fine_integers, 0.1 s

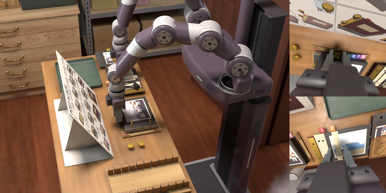R 397 -264 942, 0 1 -100, -7 -100 -1, 36. L 490 11 904, -1 1 -100, -6 -100 0, 28. Base. Camera 842 1343 2129, -26 -73 -63, -95 32 2
39720,-26363,94234,-31341,1059,30,3599,49007,1088,90403,-31355,890,171,2798,0,0,0

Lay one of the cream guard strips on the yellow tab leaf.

39709,-26360,94240,-31356,1059,28,3599,48827,1029,91511,-31351,884,170,2798,22,8,5
